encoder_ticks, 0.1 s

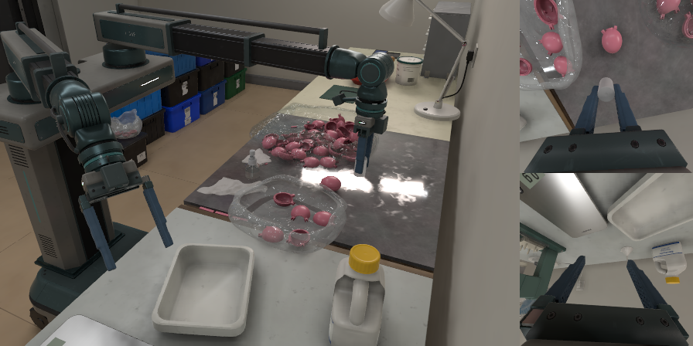R joints 30 56 49 0 -46 0, 631 -508 179, 60 -35 -72, 51 86 1, 80. L joints -9 237 190 0 -90 0, 867 35 112, 0 1 -100, 16 99 1, 27. Torso joints 612. Camera 1004 -882 602, -36 79 -50, 91 41 0
2392,56,49,2051,1528,2050,80,1940,237,190,2044,1024,2050,27,612

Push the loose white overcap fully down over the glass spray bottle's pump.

2392,57,50,2051,1519,2050,80,1940,237,190,2045,1024,2050,0,636
